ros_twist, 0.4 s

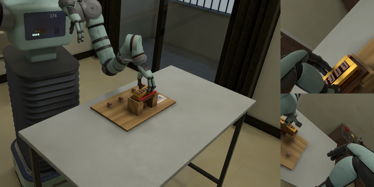R 339 50 1092, 0 0 -100, 100 0 0, 81, tips 13 -10 103, 18 89 104, 3 89 105. L 541 275 889, 0 -1 -100, -97 -25 0, 31, tips 13 -17 105, 17 -60 105, 3 -61 105. Camera 1392 -399 1489, -69 53 -50, 57 82 9

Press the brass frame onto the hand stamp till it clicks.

right_twist: {linear: {x: 0.000, y: 0.000, z: 0.000}, angular: {x: 0.00, y: 0.00, z: 0.00}}
right_gripper: {position: 0.081}
right_thumb: {thumb_x: 0.000, thumb_y: 0.000, thumb_z: 0.000}
right_index: {index_x: 0.000, index_y: 0.000, index_z: 0.000}
right_middle: {middle_x: 0.000, middle_y: 0.000, middle_z: 0.000}
left_twist: {linear: {x: -0.005, y: 0.001, z: -0.021}, angular: {x: 0.00, y: 0.00, z: 0.00}}
left_gripper: {position: 0.016}
left_thumb: {thumb_x: 0.000, thumb_y: 0.000, thumb_z: 0.000}
left_index: {index_x: 0.000, index_y: 0.000, index_z: 0.000}
left_middle: {middle_x: 0.000, middle_y: 0.000, middle_z: 0.000}
